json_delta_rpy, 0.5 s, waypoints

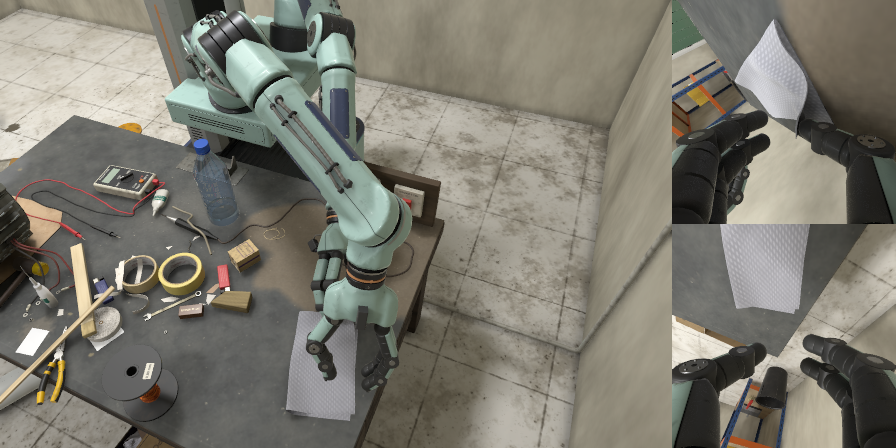R 625 -760 543, 2 -44 -90, 93 34 -14, 40, tips 0 -32 177, 15 31 178, -15 31 178. L 543 -610 451, 35 -79 -50, 31 60 -74, 34, tips 0 29 177, 15 -28 178, -15 -28 178. Camera 776 -1068 1305, -30 59 -75, 91 41 -4

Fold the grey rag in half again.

{"right": {"position": {"x": -0.1, "y": 0.0, "z": 0.0}, "rotation": {"roll": -0.1, "pitch": 0.1, "yaw": 0.0}, "thumb": {"thumb_x": 0.0, "thumb_y": 0.0, "thumb_z": 0.1}, "index": {"index_x": 0.0, "index_y": -0.2, "index_z": -0.2}, "middle": {"middle_x": 0.0, "middle_y": -0.3, "middle_z": -0.1}}, "left": {"position": {"x": -2.5, "y": 54.4, "z": 44.5}, "rotation": {"roll": 4.4, "pitch": -5.6, "yaw": -3.5}, "thumb": {"thumb_x": 0.0, "thumb_y": 0.7, "thumb_z": 0.0}, "index": {"index_x": 0.0, "index_y": -0.5, "index_z": -0.2}, "middle": {"middle_x": 0.0, "middle_y": -0.2, "middle_z": 0.0}}}
